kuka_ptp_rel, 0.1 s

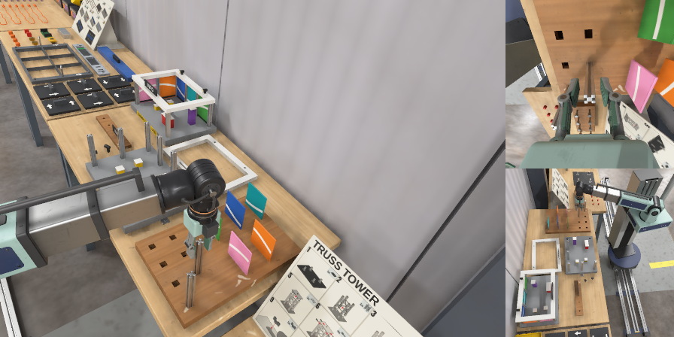R joints 113 98 90 88 0 -98 -102, -199 -582 104, 0 0 -100, -20 -98 0, 36. Torso joints 604. Base. Camera -575 -186 805, 44 -66 -61, -75 -64 15

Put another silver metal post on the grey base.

GRIP(8.4)
